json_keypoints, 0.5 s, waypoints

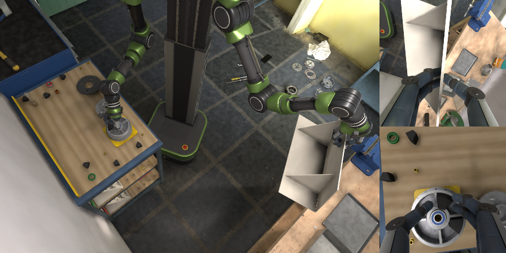R 450 -223 957, 28 -23 -93, -52 -85 5, 36, tips 0 -27 145, 12 26 147, -12 26 147. L 341 781 1344, 2 23 -97, 7 97 23, 0, tips 0 6 145, 12 -8 146, -12 -8 146. Base. Camera 904 296 2176, -44 -9 -89, -33 94 7
{"right": {"points": [416.4, -195.5, 1068.7, 464.7, -198.5, 955.4, 435.3, -246.6, 958.2], "thumb": [0.0, -27.2, 145.2], "index": [11.5, 26.2, 147.0], "middle": [-11.5, 26.5, 146.6]}, "left": {"points": [339.2, 754.3, 1461.4, 341.9, 791.1, 1346.7, 340.5, 771.7, 1342.2], "thumb": [0.0, 6.2, 144.8], "index": [11.5, -7.7, 146.4], "middle": [-11.5, -7.6, 146.1]}, "base": [0.0, 0.0, 0.000]}

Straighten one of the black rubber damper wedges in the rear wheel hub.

{"right": {"points": [418.4, -197.9, 1062.8, 465.6, -202.9, 949.6, 438.8, -246.7, 952.0], "thumb": [0.0, -23.2, 145.2], "index": [11.5, 21.2, 147.0], "middle": [-11.5, 22.5, 146.6]}, "left": {"points": [339.2, 754.1, 1462.4, 341.9, 790.8, 1347.7, 340.5, 771.4, 1343.2], "thumb": [0.0, -15.8, 132.8], "index": [11.5, 12.6, 135.9], "middle": [-11.5, 13.9, 134.1]}, "base": [0.1, 0.1, 0.000]}
